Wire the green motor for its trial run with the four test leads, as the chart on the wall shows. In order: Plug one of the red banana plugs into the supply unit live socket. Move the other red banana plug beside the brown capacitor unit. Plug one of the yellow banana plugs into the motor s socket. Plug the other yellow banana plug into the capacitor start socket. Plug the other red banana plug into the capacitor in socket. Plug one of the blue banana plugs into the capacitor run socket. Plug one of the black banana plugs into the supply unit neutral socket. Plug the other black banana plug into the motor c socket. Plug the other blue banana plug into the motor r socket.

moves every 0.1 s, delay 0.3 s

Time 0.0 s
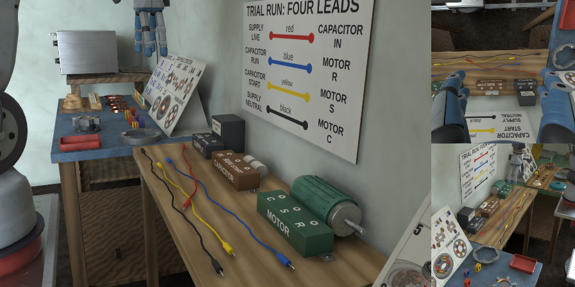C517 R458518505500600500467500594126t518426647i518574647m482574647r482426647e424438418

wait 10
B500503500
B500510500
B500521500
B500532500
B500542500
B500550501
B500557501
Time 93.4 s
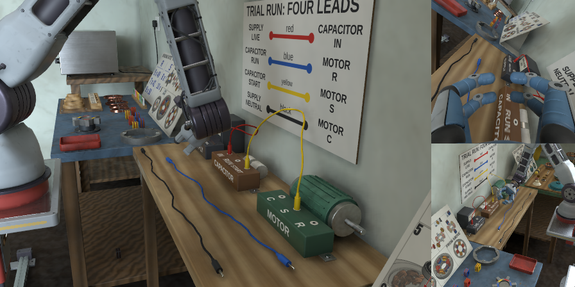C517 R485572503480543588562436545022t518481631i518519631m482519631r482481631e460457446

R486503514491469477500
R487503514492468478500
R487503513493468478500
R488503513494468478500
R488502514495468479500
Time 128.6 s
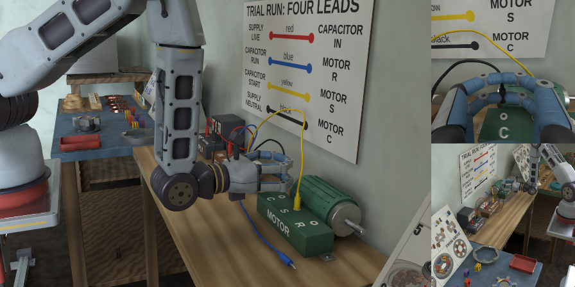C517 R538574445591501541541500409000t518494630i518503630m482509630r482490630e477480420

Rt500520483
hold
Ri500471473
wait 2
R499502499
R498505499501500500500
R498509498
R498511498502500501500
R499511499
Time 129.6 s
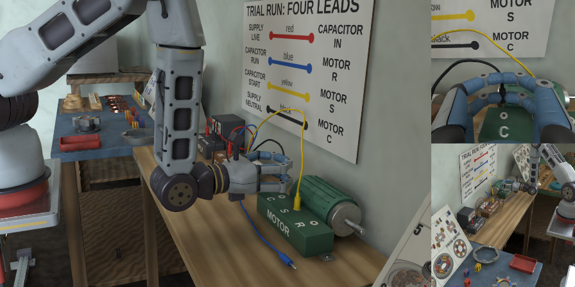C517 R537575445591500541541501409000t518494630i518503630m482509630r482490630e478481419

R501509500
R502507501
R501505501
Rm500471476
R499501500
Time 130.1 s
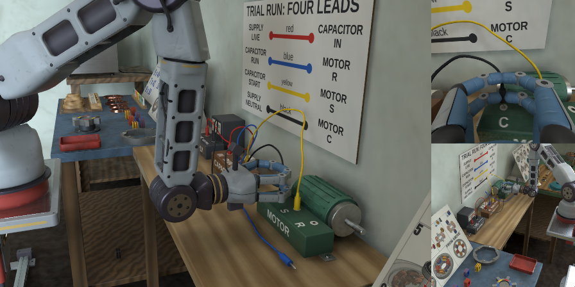C517 R537580444591500541541502409000t518494630i518503630m482509630r482490630e481486418

hold
hold
hold
R499503500
R499505500
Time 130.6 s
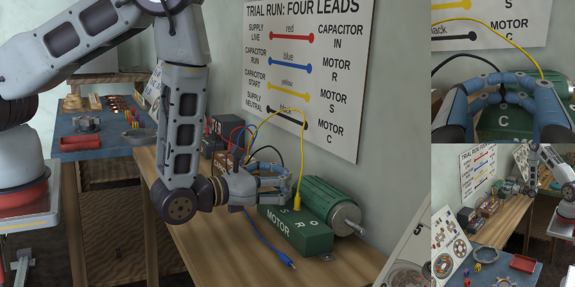C517 R537581444591500541541502409000t518494630i518503630m482510630r482490630e481486418

R499509500
R500511500
R500511500
R500510500
hold
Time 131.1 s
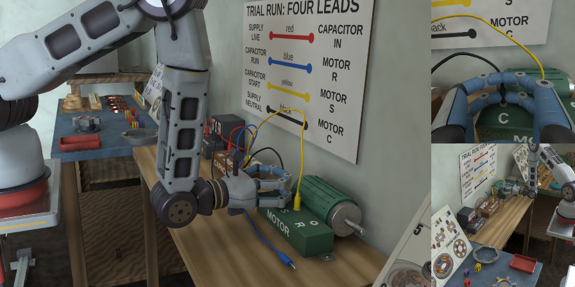C517 R537583444591500541541502409000t518494630i518503630m482509630r482490630e482489418

hold
hold
R500505500
R500503500
R500501500
R500499499
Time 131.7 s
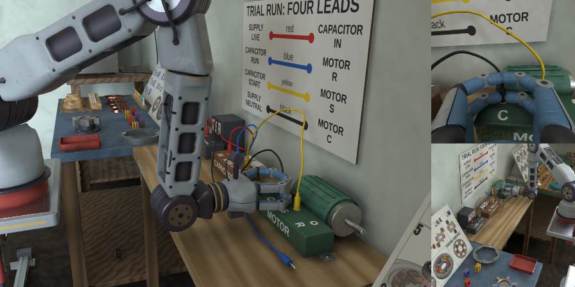C517 R537584444591500541541502409000t518494630i518503630m482509630r482490630e483490418

hold
hold
R499500500i500472474
Rt500513489i500480483m500478484r500522484
Rt500499496i500499495m500495495r500505495
Rt500488501i500514500m500508500r500493500
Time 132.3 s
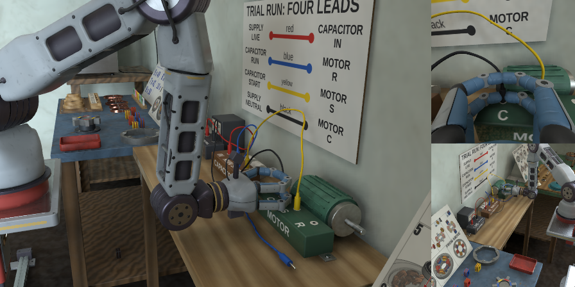C517 R537584444591500541541503409000t518494630i518503630m482509630r482490630e483489418

Rt500488500i500516500m500510500r500490500
Rt500488501i500516501m500512501r500490501
Rt500495500i500508501m500506501
Rt500499500i500502501r500498501
Rt500501500i500499500m500499500r500501500
hold
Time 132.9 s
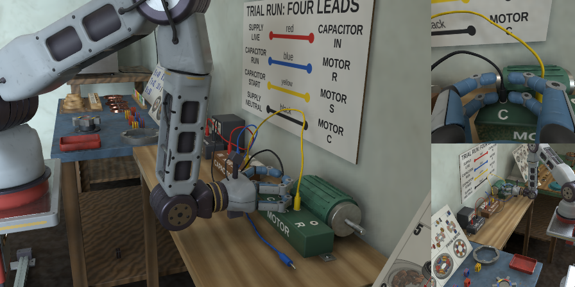C517 R537584444591500541541503409023t518480630i518519630m482519630r482481630e483489418

Rt500501500r500501500
hold
hold
R496499498
R491497496500499500500
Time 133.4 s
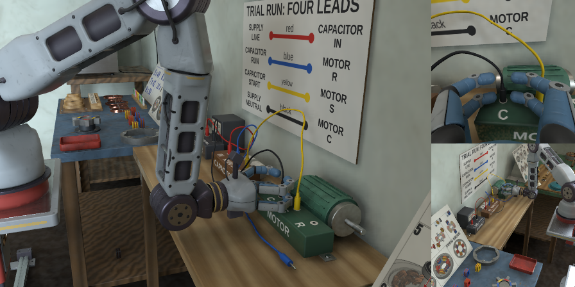C517 R537584444591500541541503409023t518481630i518520630m482519630r482481630e483489418

R484489492500497500500
R479481489499495501500
R475473486498491501500
R476471485496487500500
R482475484493482498500
R490483484489479497500
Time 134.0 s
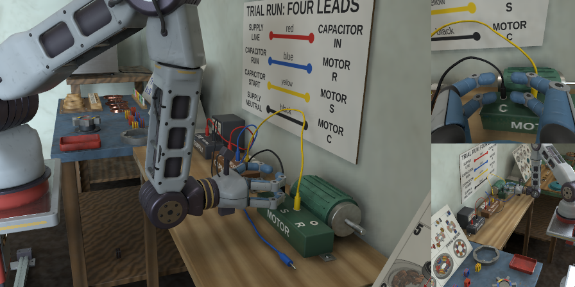C517 R530578441589502546546502411023t518481630i518520630m482519630r482481630e475481409

R498491483484477496500
R502498483480475495500
R504502483476474495500
R505503483473475495500
R505502483470475496500
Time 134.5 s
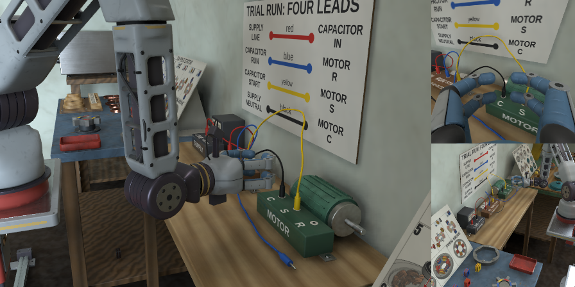C517 R523569433569510572572484433023t518481630i518520630m482519630r482481630e461470398

R504502483469474496500
R504502483467474496500
R504504483466475496500
R504504483466476496500
R504505483466476496500
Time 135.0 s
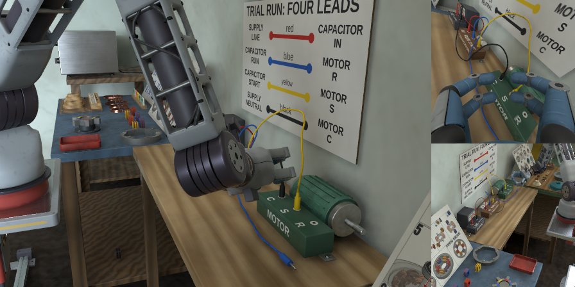C517 R524572425534546582589456488023t518481630i518520630m482519630r482481630e456464401

R503508482467475496500
R503512482467474497500
R504517480468474498500
R505520479469474498500
R504520479473476499500
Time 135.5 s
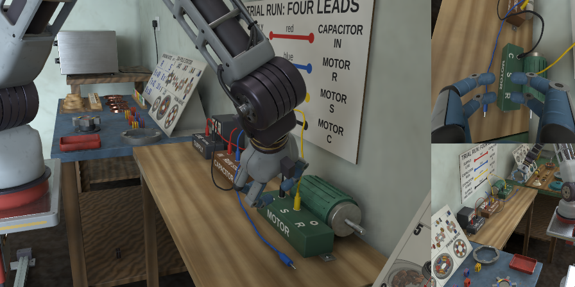C517 R525576414509586550576462553022t518481630i518520630m482519630r482481630e456458412

R503517483478479499500
R502513488485485499500
R501509493490490500500
R500505497495495500500
hold
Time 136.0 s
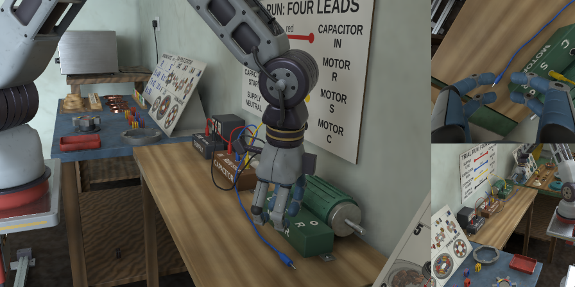C517 R527585402500600506543494590022t518481630i518520630m482519630r482481630e460460419

hold
hold
hold
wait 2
R499503501500493500500
R499507503500485500500
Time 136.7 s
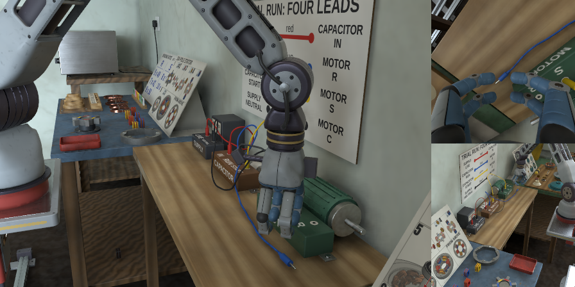C517 R528587401500600500538500593022t518481630i518520630m482519630r482481630e460460420

R499512506500475501500
R499516509500467501500
R499519509500463500500
R499521508500466499500
R500523505500476499500
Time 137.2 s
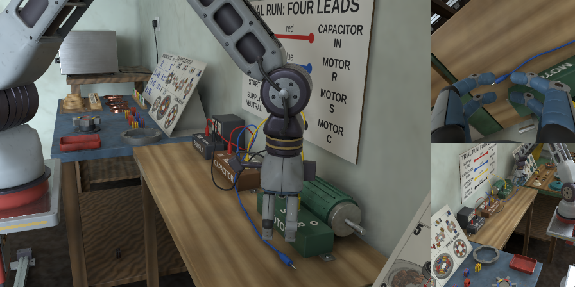C517 R527591403499600500505500600022t518481630i518520630m482519630r482481630e463462421

R500523503500486500500
R499518500500494500500
R496512498500498500500
R488506495
R480501493
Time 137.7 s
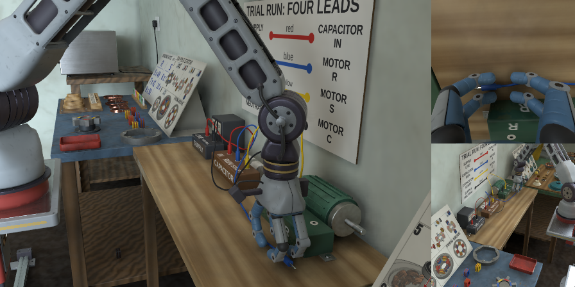C517 R527602405500600500467500594022t518481630i518520630m482519630r482481630e468467420

R475499492
R476496493500502500500
R484489494500508500500
R492483494500517500500
R498482493500529501500
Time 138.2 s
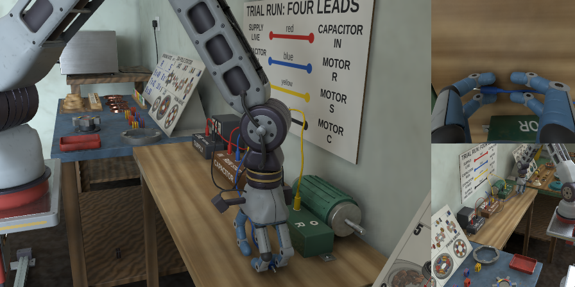C517 R517603402500600500468500595022t518481630i518519630m482519630r482481630e464464418

R502485492500538501500
R505487492500543501500
R505487492500545500500
R506488491500545500500
R506488490500545500500
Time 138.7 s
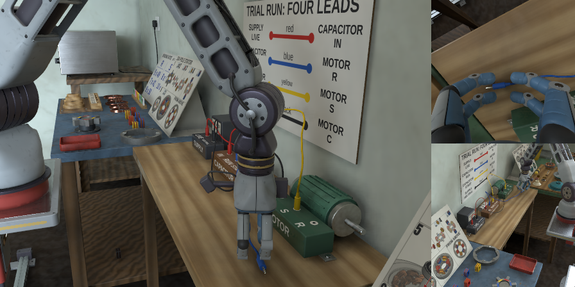C517 R516595398499600500521500598022t518481630i518519630m482519630r482481630e459460417

R506489490500545500500
R507488490500543500500
R506491492500534500500
R504494494499523500500
R502498497500511500500
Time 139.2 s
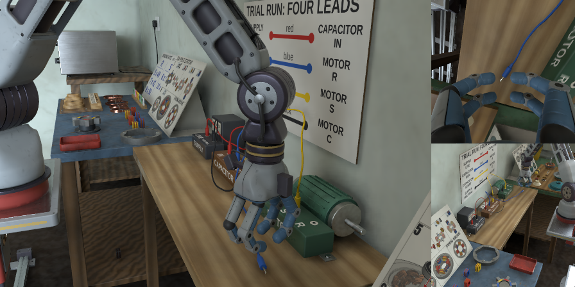C517 R519589394500600501585500552022t518481630i518519630m482519630r482481630e457458416

hold
R500500500500500500500
hold
hold
hold
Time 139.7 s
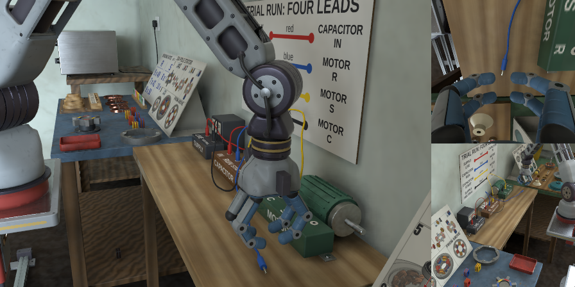C517 R520587392500600500594500533022t518481630i518519630m482519630r482481630e457458415

hold
R499505506500504500500
R498512512500508500500
R497521519500512500500
R497527522500515500500
R497529519500512500500
R498527511500507500500t500501500i500499500m500499500r500502500
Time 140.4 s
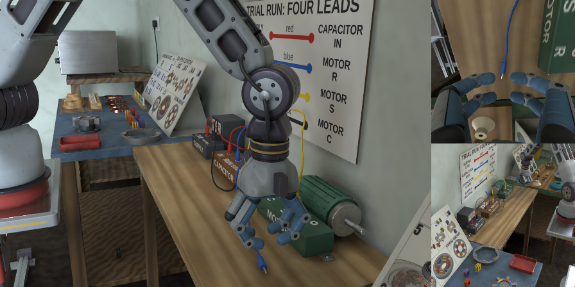C517 R520590395500600500597500526022t518481630i518519630m482519630r482481630e459460417

R499520504t500504500i500495500m500495500r500505500
R500512501
R500505500t500504500m500495500r500505500
Rt500503500i500495500m500495500r500505500
Rt500503500
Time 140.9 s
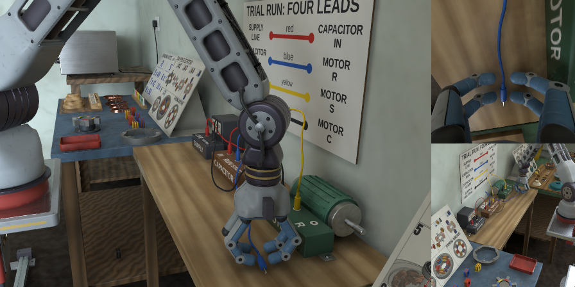C517 R519603402500600500599500511018t518483630i518517630m482517630r482483630e465465418

Rt500503500i500496500m500496500r500505500
Rt500503500i500495500m500501500r500499500
Rt500504500r500499500
Rt500504500i500495500
Rt500504500i500496500
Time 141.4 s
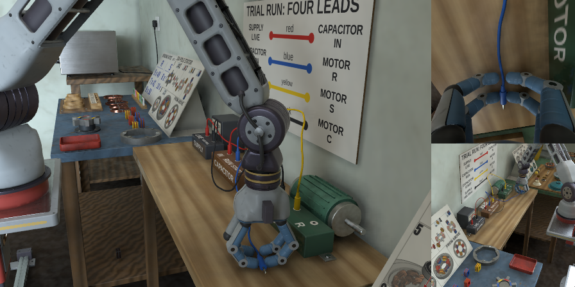C517 R519604402500600500599500511007t518488630i518511630m482512630r482488631e465465418

Rt500504500i500495500
hold
Rt500504500i500495500
Rt500503497i500493496m500494497r500506497
Rt500511491i500482487m500482489r500518489
